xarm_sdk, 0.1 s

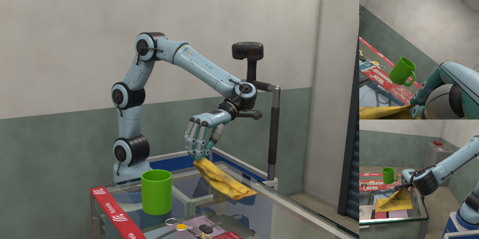R 242 552 988, 43 8 -90, 88 16 44, 0, tips 18 47 149, 26 63 150, 5 59 150, -15 58 145, -32 60 130. Camera 804 1464 1370, -46 -85 -25, -88 48 0
arm.set_servo_cartesian([242.2, 552.1, 988.4, 153.8, 0.0, 100.0])
arm.set_gripper_position(0)
arm.move_thumb(18.2, 46.9, 148.5)
arm.move_index(25.7, 62.7, 150.2)
arm.move_middle(5.1, 58.8, 150.1)
arm.move_ring(-14.9, 57.7, 145.1)
arm.move_little(-32.4, 60.1, 130.3)

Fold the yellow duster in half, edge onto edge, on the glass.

arm.set_servo_cartesian([240.7, 550.4, 984.5, 152.3, -0.2, 99.5])
arm.set_gripper_position(1)
arm.move_thumb(20.0, 66.0, 141.7)
arm.move_index(24.3, 51.6, 146.2)
arm.move_middle(5.4, 53.2, 147.4)
arm.move_ring(-14.8, 58.1, 145.1)
arm.move_little(-32.8, 60.5, 130.3)
